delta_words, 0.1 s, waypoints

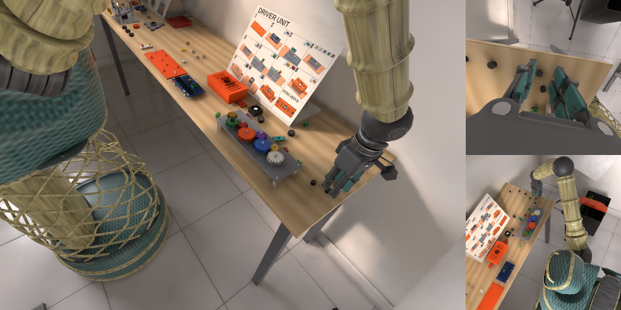R 321 511 355, -1 100 0, -88 -1 -47, 33. Base. Camera 568, 5 75 66, 100 -7 0

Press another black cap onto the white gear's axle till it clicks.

R right 5 down 10 near 2 tipright 1 B500500500
